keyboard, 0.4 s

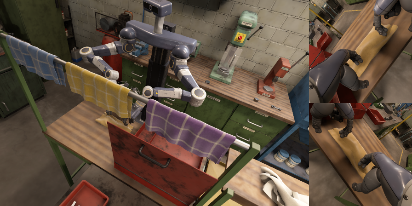R -178 833 819, 1 100 3, -7 3 -100, 55, tips 15 12 125, 24 82 125, 7 82 125, -10 40 66, -21 39 60. L -35 834 734, 4 100 2, 75 -4 66, 56, tips 14 -11 125, 24 -82 125, 6 -82 125, -10 -40 66, -21 -39 59. Base. Camera 873, 10 66 74, 99 -15 0

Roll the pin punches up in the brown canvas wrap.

R> d6 f12 w2 i1 e2 L> d5 f13 w2 e1
